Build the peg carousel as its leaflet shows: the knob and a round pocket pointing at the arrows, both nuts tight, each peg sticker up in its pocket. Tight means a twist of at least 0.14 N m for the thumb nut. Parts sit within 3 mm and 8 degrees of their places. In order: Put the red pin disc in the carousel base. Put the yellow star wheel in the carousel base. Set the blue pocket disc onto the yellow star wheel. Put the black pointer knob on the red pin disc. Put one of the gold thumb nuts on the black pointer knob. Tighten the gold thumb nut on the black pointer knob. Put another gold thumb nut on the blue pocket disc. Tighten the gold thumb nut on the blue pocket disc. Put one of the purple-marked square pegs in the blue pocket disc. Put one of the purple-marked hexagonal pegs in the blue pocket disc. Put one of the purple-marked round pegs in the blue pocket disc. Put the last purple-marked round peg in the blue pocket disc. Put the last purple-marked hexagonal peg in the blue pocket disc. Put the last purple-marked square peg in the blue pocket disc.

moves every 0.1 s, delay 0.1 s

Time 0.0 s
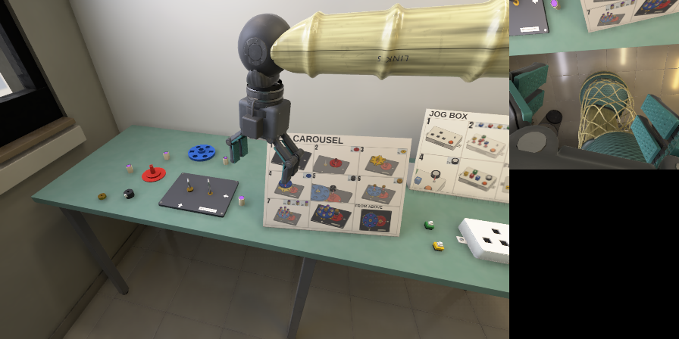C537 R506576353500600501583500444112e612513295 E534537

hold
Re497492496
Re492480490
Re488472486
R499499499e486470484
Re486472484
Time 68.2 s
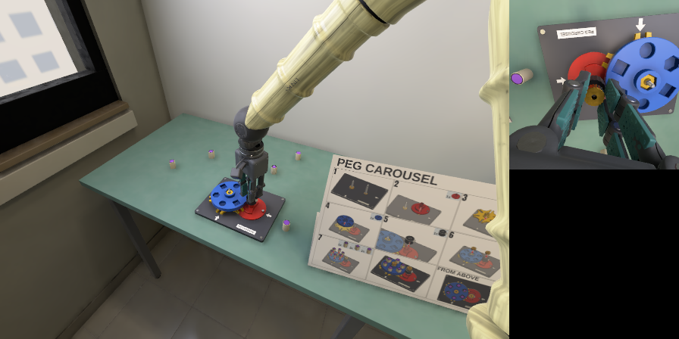C541 R500631378499600501442499582022e560483325 E497541

R500502500500545498500
R500502500500523498500
hold
hold
R500500500500500500500
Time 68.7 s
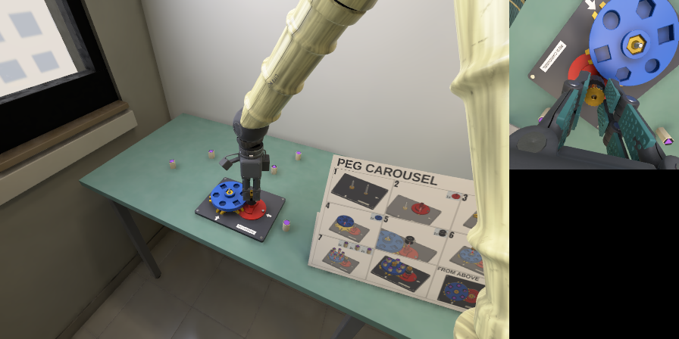C541 R500631378500600501501499600022e545478319 E497541

hold
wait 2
R500500500500500500510
R500500500500500500509
hold
hold
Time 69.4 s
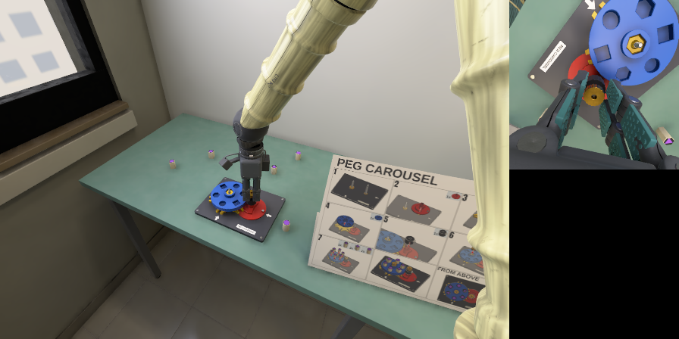C541 R500631378499600501501499600031e545478319 E497541

R500500500500499500500
R500501500500482499500
R499502500499458499500
R500501500499444500500
R501501500500440501500e545517519
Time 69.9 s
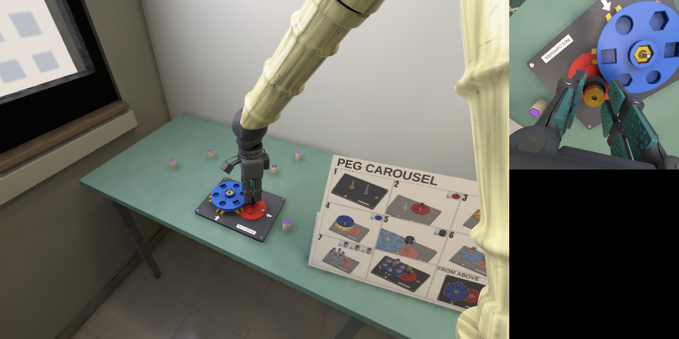C541 R500631378501600500472500596031e551480323 E497541

R500500500500441501500
R499500500500441501500
R500500500500441501500e540524517
R500500500500441500500
R499499499500442500500
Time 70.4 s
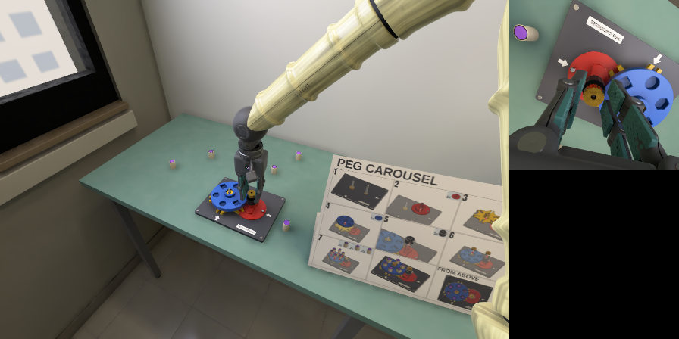C541 R500631378500600500401500516031e575491332 E497541

R499500500499443501500
R500501500499443501500e529527512
R501501500500444500500
R499500499500444500500
R499500499500445501500
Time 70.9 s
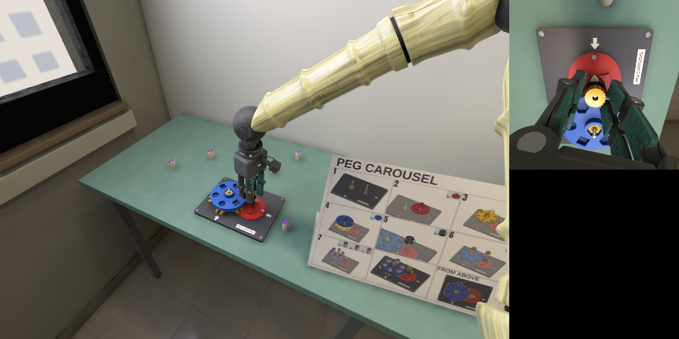C541 R500631378500600500448500414031e594508340 E497541

R500500500500446501500
R500500500500446500500
R499500500500446500500e512519507
R499500500499446500500
R500500500499446500500
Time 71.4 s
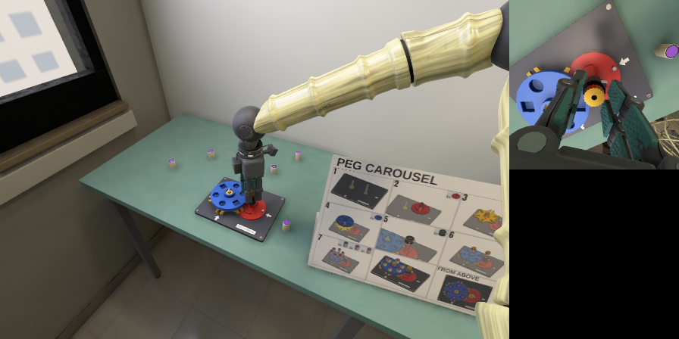C541 R500631378500600500537500407031e601518344 E497541

R500500500500447500500
R500500499500448501500
R499500499500448501500
R500500500500448500500
R500500500500449500500
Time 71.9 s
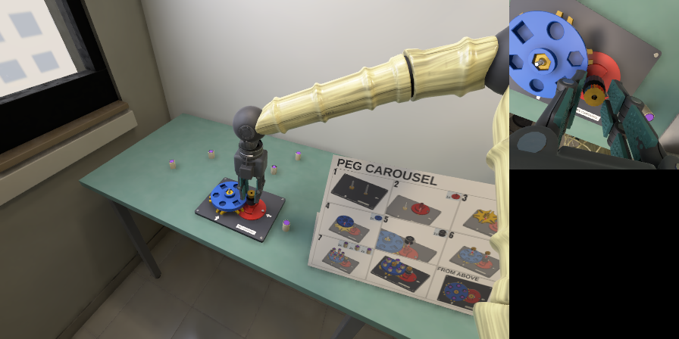C541 R500631378500600500598500481031e607528346 E497541

R499500500500448500500
R500500500500452500487
R500500500500470500500
hold
hold
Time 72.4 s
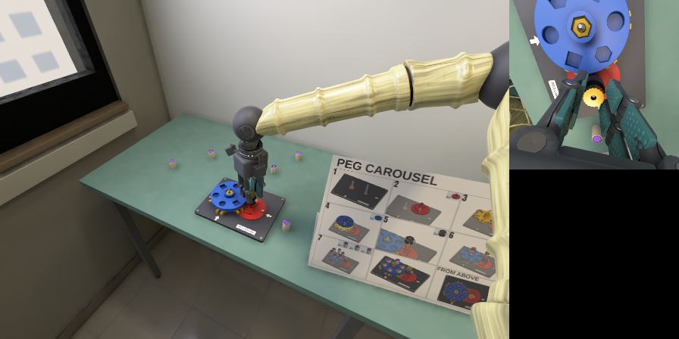C541 R500631378500600500580500560023e609535348 E497541

R500499500500500500492
hold
hold
R500499500500522500504
R500499500500545500500
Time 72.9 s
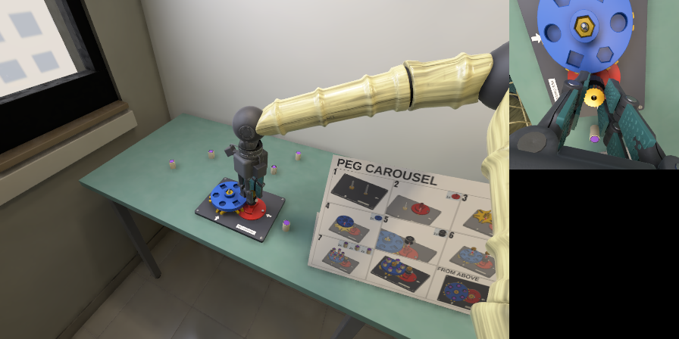C541 R500631378500600500581500558022e609534347 E497541

R500499500500553499500
R499499500500553499500
R499499500500552500500
R499499500500553499500
R500499500500553499500
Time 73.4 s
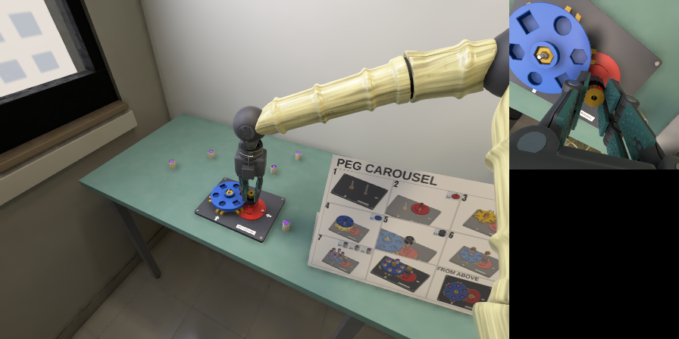C541 R500631378500600500597500474022e606528346 E497541

R499499500500553499500
R499499500500552499500
R499499500500553499500e486479494
R499499500500553499500
R499499500500553499500
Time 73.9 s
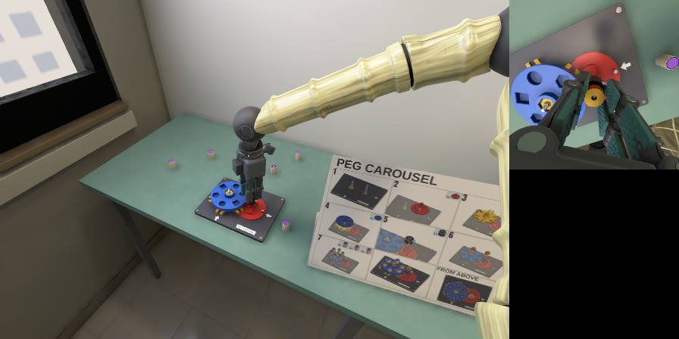C541 R500631378500600500522500402023e599516343 E497541

R499499500500554499500
R499499500501554499500e480475491
R499499500501555499500
R499499500500556499500e476473489
R499499500500556500500
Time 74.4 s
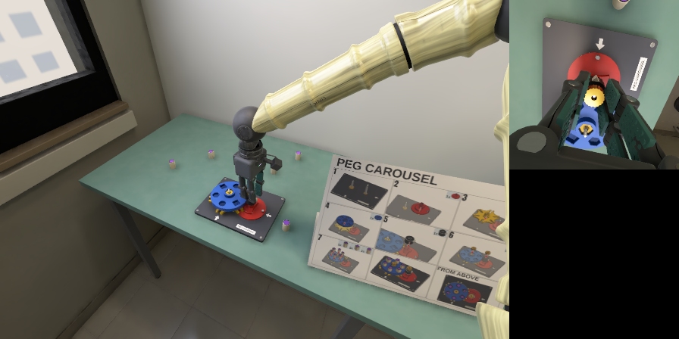C541 R500631378500600500436500423023e592506339 E497541

R499499500500555499500
R499499500500555499500e468473486
R499499500500555499500
R499499500501556499500
R500499500501556499500
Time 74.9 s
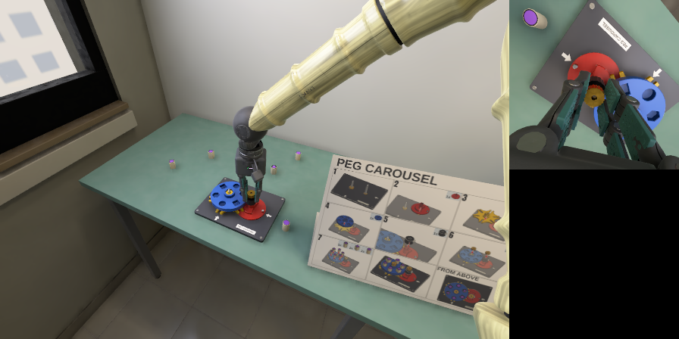C541 R500631378499600500401499517022e576493333 E497541

R500499500500555499500e458477482
R500499500500555499500
R500499500500555498500
R500499500500555498500
R500499500500545498500
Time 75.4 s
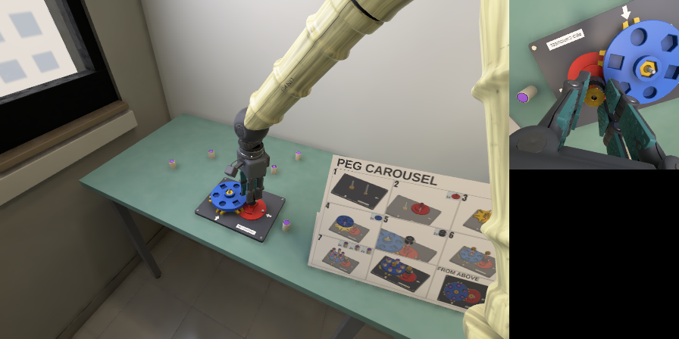C541 R500631378499600500475500597022e551480322 E497541

R500499500500523499500
hold
hold
R500499500500500499510
R500499500500500499508
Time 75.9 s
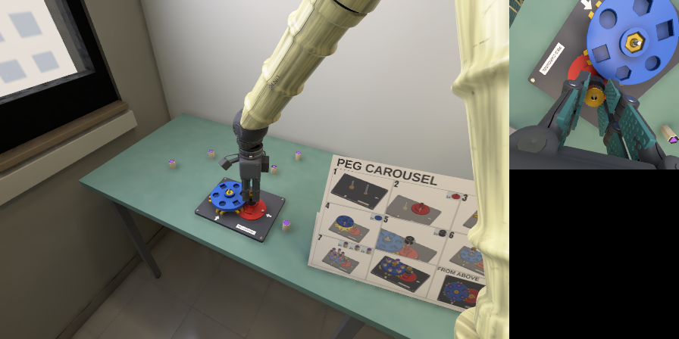C541 R500631378500600500506500600022e546479320 E497541

hold
R500499500
R500500500500497500500
R500500500500477500500e516505507
R500500499499454501500
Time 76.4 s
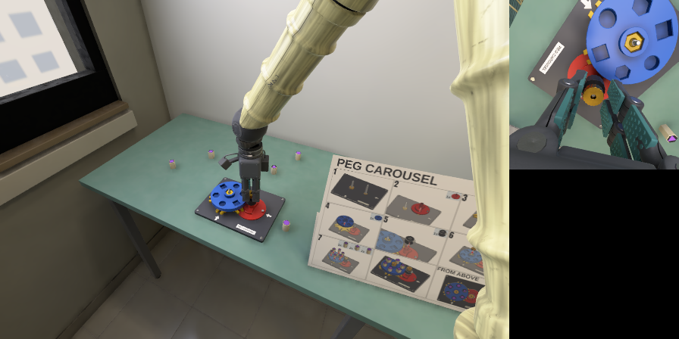C541 R500631378500600500505500600031e546479320 E497541

R500500500499443501500e543515518
R501501500500441501500
R499500500500441500500
R499500500500441500500
R500500500500441501500e539524517
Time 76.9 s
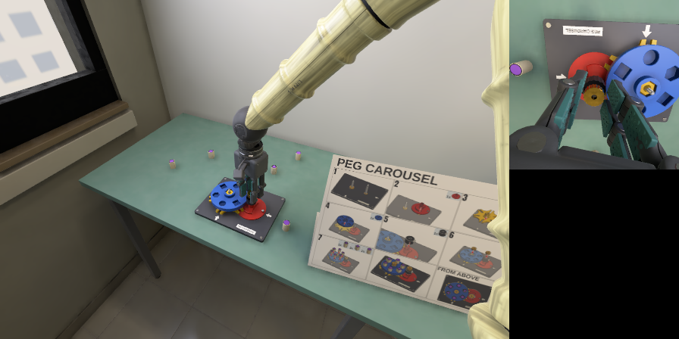C541 R500631378500600500418500557031e568487329 E497541

R500500500500441501500
R499499499500441500500
R500500499500443500500
R500501500499444501500e527526511
R500501500499443501500
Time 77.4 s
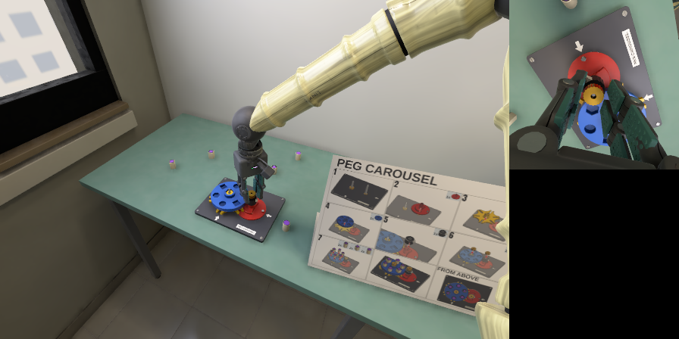C541 R500631378500600500412500453031e587501337 E497541

R499500500500444500500
R499499500500446500500
R500500500500446500500
R500500500500446501500
R500500499499446501500
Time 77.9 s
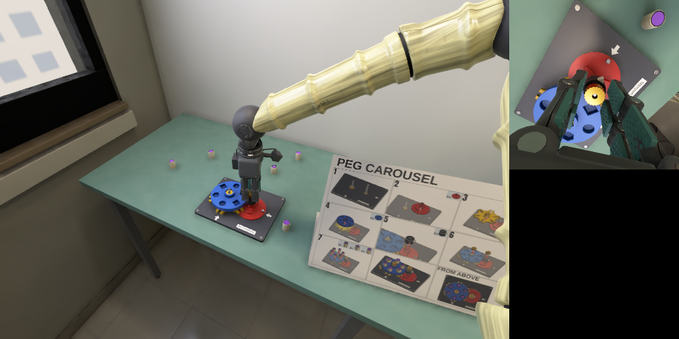C541 R500630378500600500496500400031e599514342 E497541

R500500499500446500500
R499500500500446500500
R499500500500447500500e507514504
R500500500500448500500
R500500500500449500500
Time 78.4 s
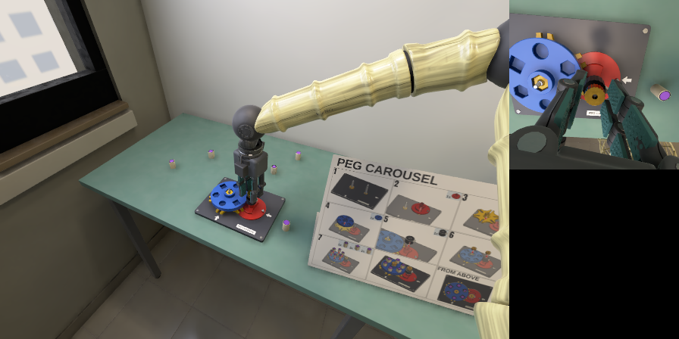C541 R500630378500600500583500444031e605525345 E497541

R499500500499449500500
R500500500500448500500
R500500499500448501500
R500500499500455500488
R500500500500475500500
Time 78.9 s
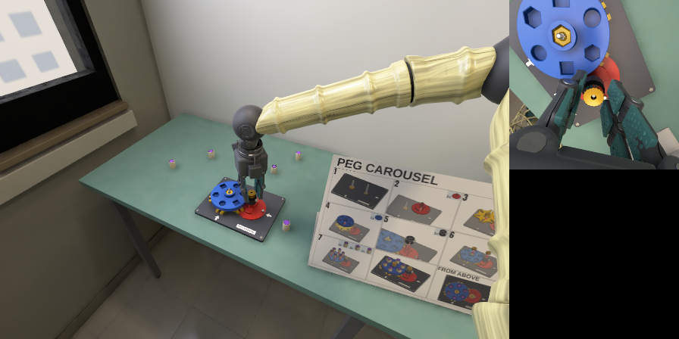C541 R500630378500600500593500538031e609533347 E497541

R499500500500492500500
R499499500500499500493
hold
hold
R500499500500522500500
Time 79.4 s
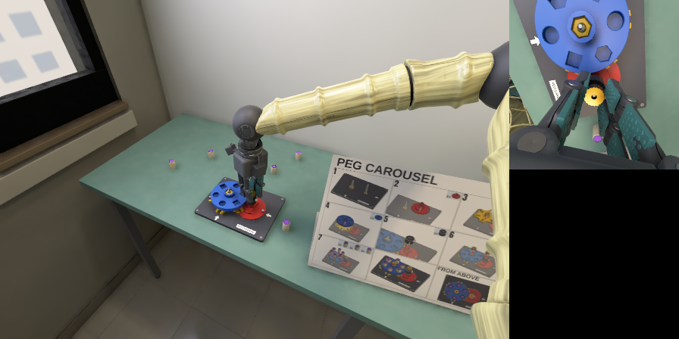C541 R500630378500600500582500558022e609534347 E497541

R500499500500544500500
R499499500500553499500
R499499500500553499500
R499499500500553499500
R500499500501553499500
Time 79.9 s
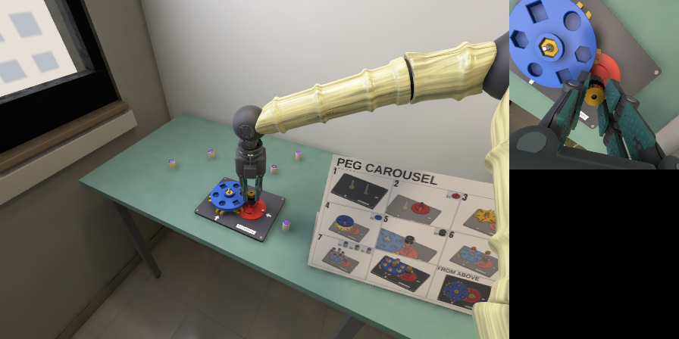C541 R500630378500600500599500489022e607529346 E497541

R500499500501553499500
R500499500500552499500
R499499500500553499500
R499499500500553499500
R499499500500553499500
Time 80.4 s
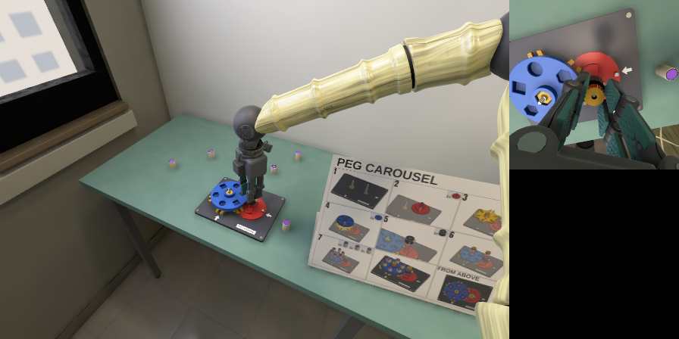C541 R500631378500600500536500407022e601518343 E497541

R500499500500553499500
R500499500500553499500
R500499500500554499500e481476492
R499499500500555499500
R499499500500555499500
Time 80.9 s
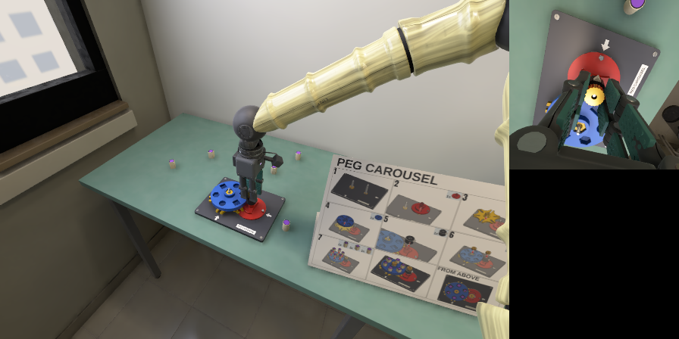C541 R500631378499600500449500414022e594509340 E497541

R499499500500555499500e474474489
R500499500500555499500
R500499500500555499500
R500499500500555499500e465473485
R500499500500556499500
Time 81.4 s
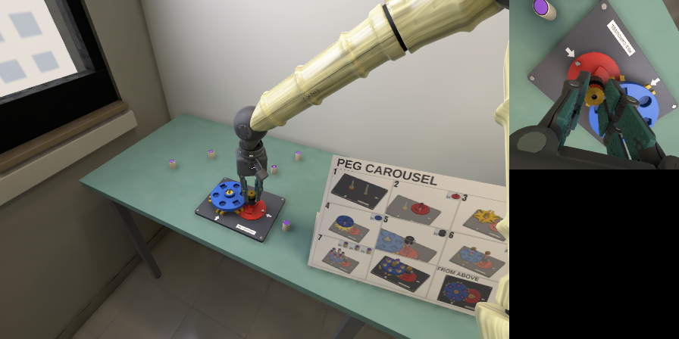C541 R500631378499600500400499501022e581496335 E497541

R499499500500556498500
R499499500500555498500
R500499500500555499500
R500499500500556499500e455481481
R500499500500555498500
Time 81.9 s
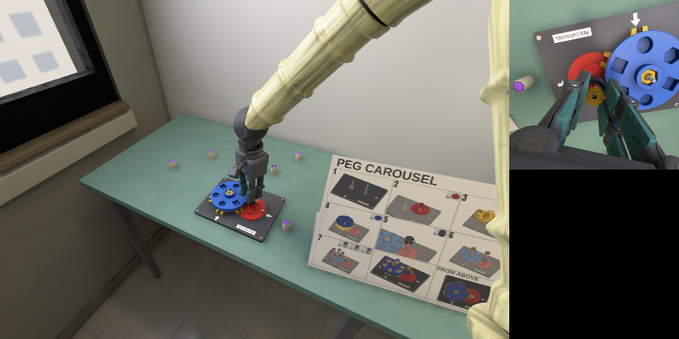C541 R500631378499600500451499587022e562484326 E497541

R499499500500544498500
R499499500500523499500
hold
hold
hold
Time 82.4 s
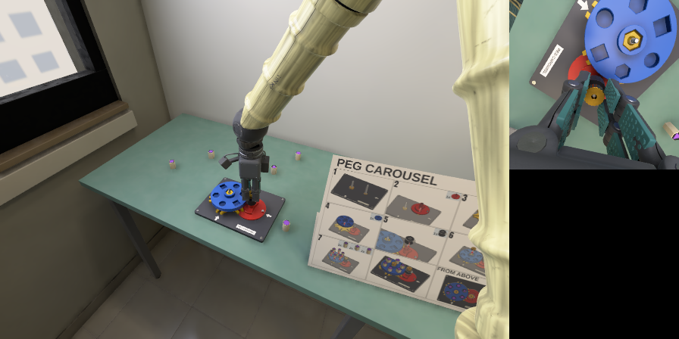C541 R500631378500600500511500599022e547479320 E497541

R500499500500500500500
R500499500500500500510
R500499500500500500508
hold
hold
R500500500500488500500
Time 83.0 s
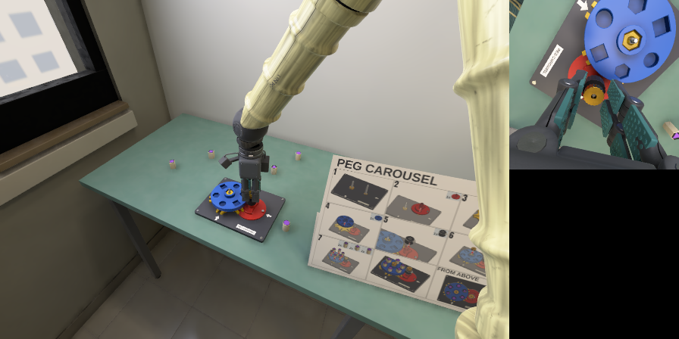C541 R500631378500600500511500599030e547479320 E497541

R500500500500465500500
R500500500500447500500
R500500500500442500500e542517518
R500500500500441500500
R499500500500441500500e541523518
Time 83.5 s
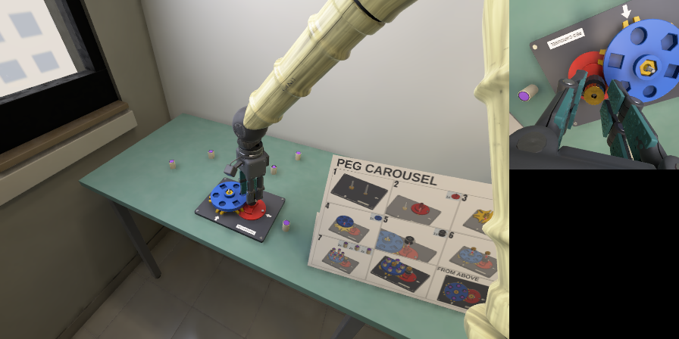C541 R500631378500600500437500578030e566486328 E497541

R500500500499440501500e540524517
R500500500499440501500
R499500500500441501500
R499500500500442501500
R500500499500444500500
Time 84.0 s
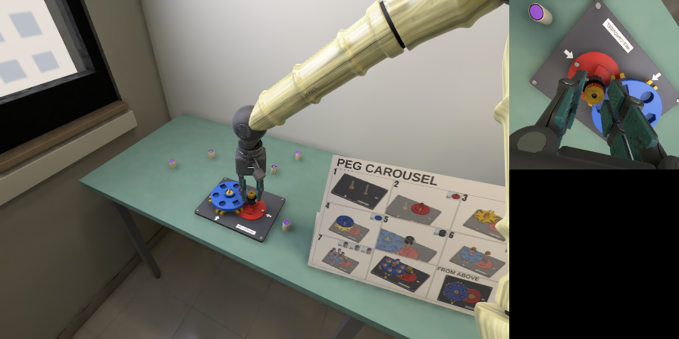C541 R500631378500600500401500488030e583497335 E497541

R500501499500444500500e523524510
R500500500500444500500
R500500500500445500500
R500500500499446501500
R500500500499446501500
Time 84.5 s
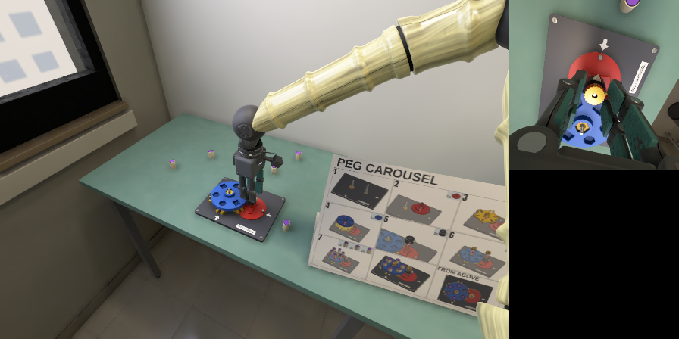C541 R500630378500600501462501408030e596511341 E497541

R499500500500446500500
R499501499500447500500
R499500499500448500500
R500500500500448500500
R500500500499449500500
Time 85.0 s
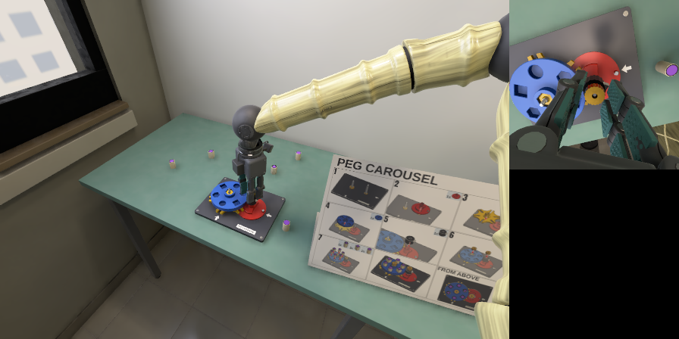C541 R500630378500600500558500418030e604523345 E497541

R500500500500448500500
R499500500500449501500
R500500499500449501500
R500500500500448500500
R499500500500448500488
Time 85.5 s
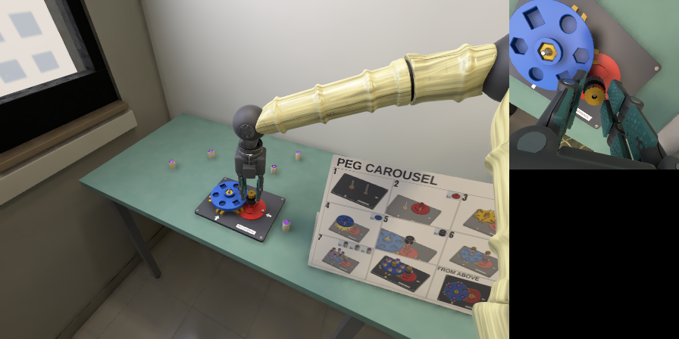C541 R500630378500600500599500511030e609533347 E497541

R499500500500462500500
R500499500500483500500
R500499500500496500492
hold
hold
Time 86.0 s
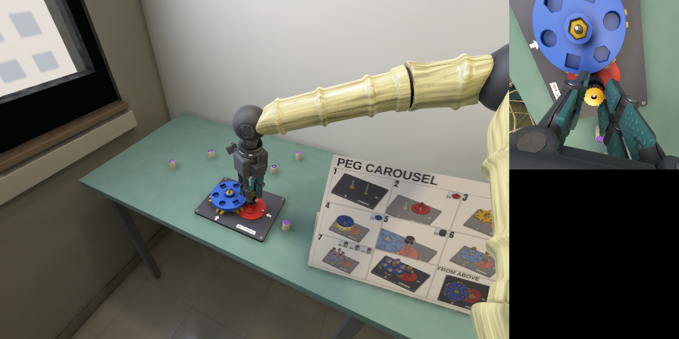C541 R500630378500600500585500553023e610535348 E497541

R500499500500522500500
R500499500500544499500
R500499500500552499500
R500499500500553499500
R500499500500553500500
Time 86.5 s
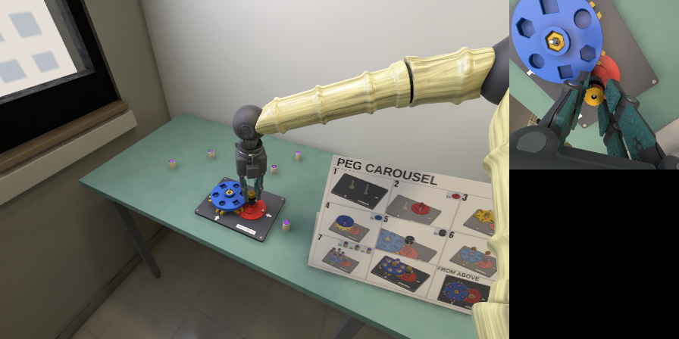C541 R500630378500600500600500504023e608531347 E497541

R499499500500553499500
R499499500500553499500
R499499500501553499500
R499499500501553499500
R499499500500553500500e487479494
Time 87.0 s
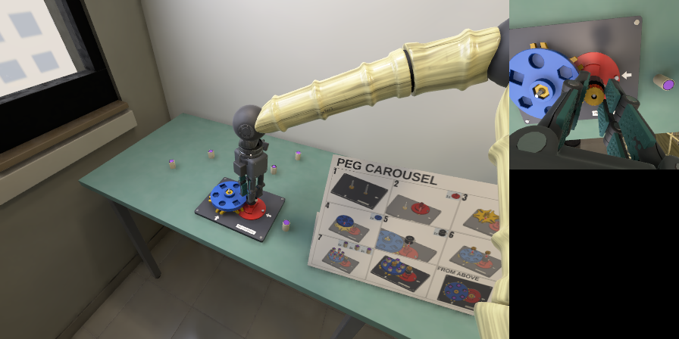C541 R500630378500600500549500413023e603521344 E497541

R499499500500552500500
R499499500500553500500
R499499500500553499500
R499499500500554499500
R499499500501555499500
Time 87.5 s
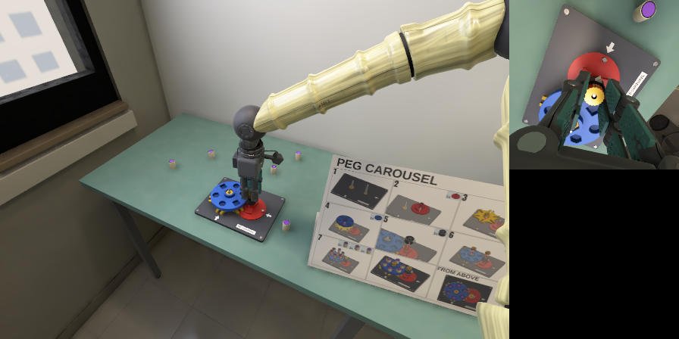C541 R500631378500600499453499411023e595510341 E497541

R499499500501556499500
R499499500501556499500e473472488
R499499501501555499500
R499499501500556499500e468472486
R499499501500556499500
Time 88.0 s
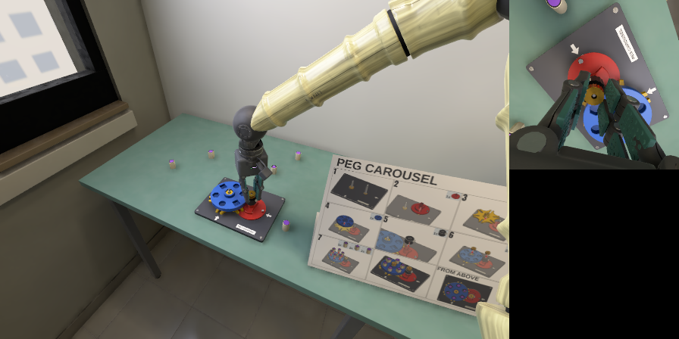C541 R500631378499600500401499485023e585499336 E497541

R499499500501555499500
R500499500501555498500
R500499500500555498500e457476482
R500499500500555499500
R500499500500556499500
